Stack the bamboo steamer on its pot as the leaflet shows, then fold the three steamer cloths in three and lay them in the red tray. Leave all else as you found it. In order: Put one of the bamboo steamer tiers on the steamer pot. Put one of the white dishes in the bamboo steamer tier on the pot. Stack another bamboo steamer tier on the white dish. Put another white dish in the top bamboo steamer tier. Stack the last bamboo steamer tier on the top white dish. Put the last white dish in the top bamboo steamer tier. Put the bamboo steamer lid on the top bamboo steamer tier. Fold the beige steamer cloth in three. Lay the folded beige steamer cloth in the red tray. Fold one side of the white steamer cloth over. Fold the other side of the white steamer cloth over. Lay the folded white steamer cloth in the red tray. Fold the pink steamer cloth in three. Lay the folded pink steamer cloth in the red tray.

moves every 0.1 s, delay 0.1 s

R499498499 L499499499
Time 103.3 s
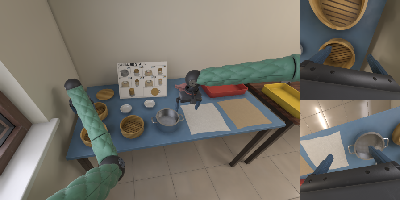C542 R553646390500600500401500487110e655543331 L389668404500600500401500487110e455659307 E493541

E490502
E466505
E433511
E402516
E384518
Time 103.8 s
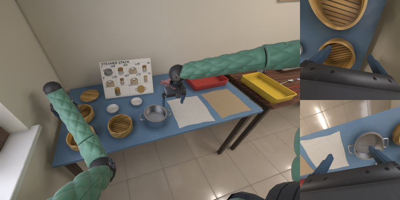C543 R525646397500600500405500470110e635542357 L360667383500600500405500470110e443658299 E483543

E381519
E397516
E428511
hold
hold
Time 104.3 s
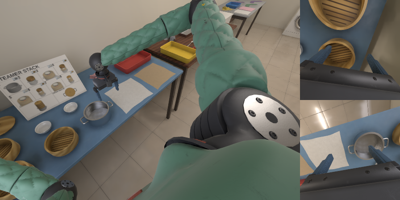C548 R435644387500600500433500425110e550541409 L301666291500600500433500425110e415657261 E452548

hold
hold
hold
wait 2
B500498500
B501494500
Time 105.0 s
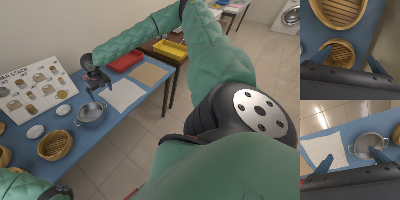C548 R430644385500600500436500423110e544541411 L299666284500600500436500423110e414657258 E450548

B502489500
B503482500
B504476501
B505472501
B506466501
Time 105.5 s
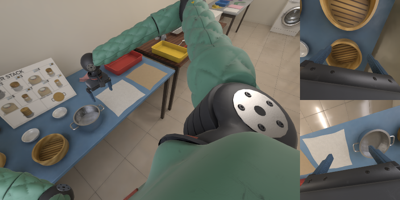C548 R430644386500600500436500423110e544541410 L299666285500600500436500423110e413657257 E450548

B507461501
B508458501
B508455500
B508451500
B509449501
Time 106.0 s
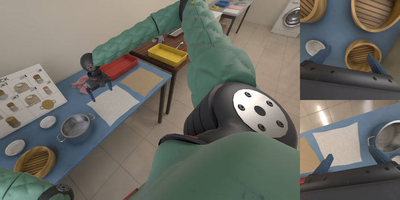C548 R430644385500600500436500423110e543541409 L299666285500600500436500423110e413657256 E450548

L501498499 B509449501
B509447501
B509448501
B509448501
B509449500
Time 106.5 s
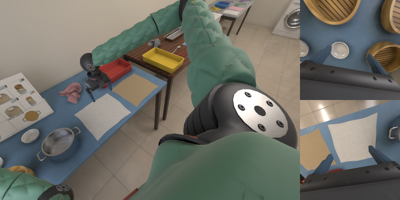C548 R430644385500600500436500423110e543541408 L299666284500600500436500423110e412657255 E450548

B509452500
B508455501
B507458501
B506463501
B506467501
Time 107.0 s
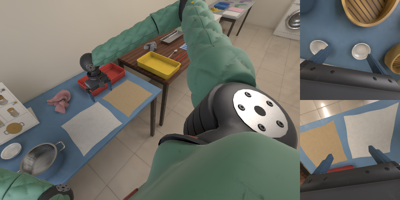C548 R429644384500600500436500423110e542540408 L299665284500600500436500423110e412657255 E450548

B505473500
B504477500
B503483500
B502489500
B501495500
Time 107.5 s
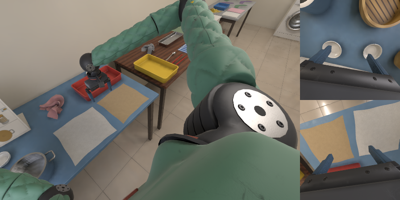C548 R429644384500600500436500423110e543540410 L299665283500600500436500423110e413657256 E450548

hold
hold
hold
hold
R501499500 E501500
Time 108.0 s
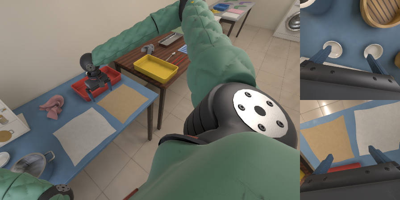C548 R430644385500600500436500423110e544540411 L299666284500600500436500423110e414657258 E450548

E512501
L500499498 E535504
E566507
E598509
E625511
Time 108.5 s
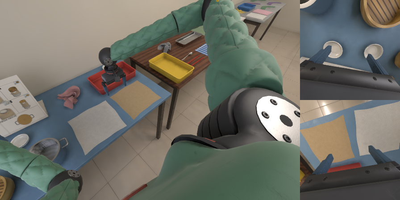C549 R458644395500600500424500436110e575540401 L312665318500600500424500436110e420656272 E460549

E643513
E650514
E648514
E635513
E612511
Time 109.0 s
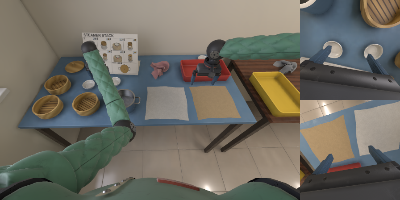C554 R595642371500600500401500515110e677539287 L441664430500600500401500515110e478655318 E508553

E582508
E547504
hold
hold
hold
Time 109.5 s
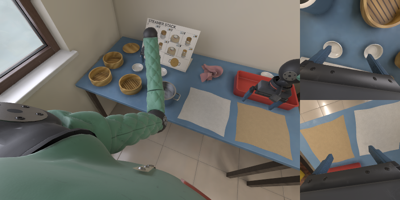C555 R631642339500600500409500542110e686538236 L499663439500600500409500542110e504654321 E525555

hold
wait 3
L497498500
L493496502501498500500
L488494504501496500500e502495507
L483492505502494500500e504493508
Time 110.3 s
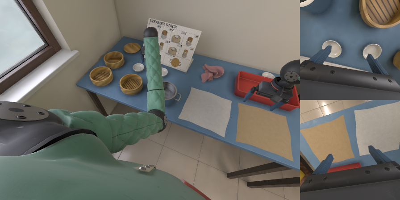C555 R631641339500600500409500542110e686538235 L498662440500600501408499539110e504654322 E525555

L477490507503492501500e504492509
L472488508503491501500e503490511
L466487508503489501500e503489513
L461487507503487501500e504489513
L457486506503485502500e505488514
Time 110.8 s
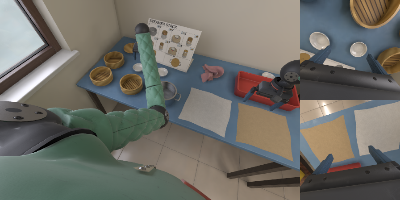C555 R631642339500600500409500542110e686538235 L484657443498600505403497523110e506651325 E525555

L452486504503483502500e505486515
L445486501503482502500e505484516
L443488497503481503500e505484516
L438488493502479503500e506482517
L438492487501478503500e506481517
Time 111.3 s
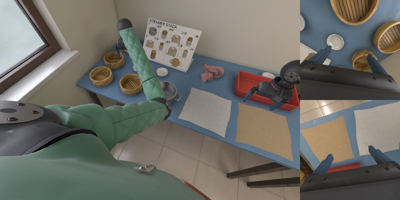C555 R631642338500600500409500542110e686538235 L456651444492599509401493490110e509643332 E525555

L436494480500477503500e506480517
L436498473499477503500e507479517
L436500467498476504500e508477518
L440502463497478503500e508475519
L448502462497483502500e508472519
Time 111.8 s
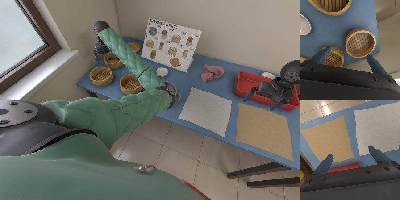C555 R631641338500600500409500542110e686538235 L422650430485599503415488449110e513632341 E525555

L455500464497489502500e508468520
L463497469498495501500e508466520
L470495475499501500500e508465520
L475494479500505499500e507463520
L479494481501507499500e507461519
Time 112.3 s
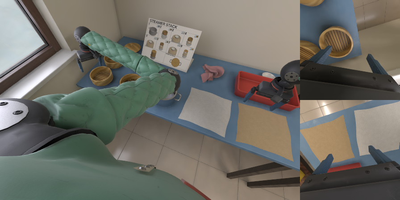C555 R631641338500600500409500542110e686538234 L402649414484599498421486440110e518615352 E525555

L483495482501509499500e507460517
L487496483501511499500e507460515
L490496483501512500500e507459513
L493498482501512500500e507459511
L497500481500512499500e505457511
